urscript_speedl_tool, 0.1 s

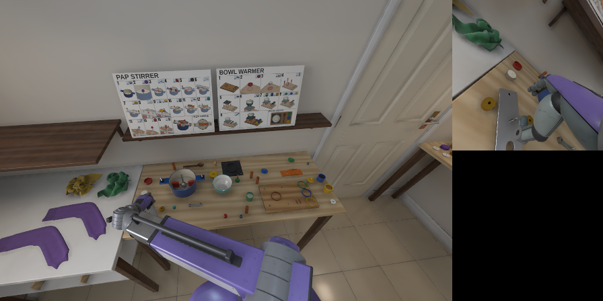R -404 826 445, 6 99 16, -5 -15 99, 66, tips 16 19 106, 21 99 120, 4 100 123, -9 31 79, -18 32 70. Base. Camera 892, 0 69 73, 100 0 0

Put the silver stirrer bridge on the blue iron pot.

speedl(in_tool([-0.031, -0.020, -0.016, 0.06, -0.15, 0.76]), a=5)
rq_move(74)
set_thumb([0.000, 0.000, 0.000])
set_index([0.000, 0.000, 0.000])
set_middle([0.000, 0.000, 0.000])
set_ring([0.000, 0.000, 0.000])
set_little([0.000, 0.000, 0.000])
set_base([0.000, 0.000, 0.00])
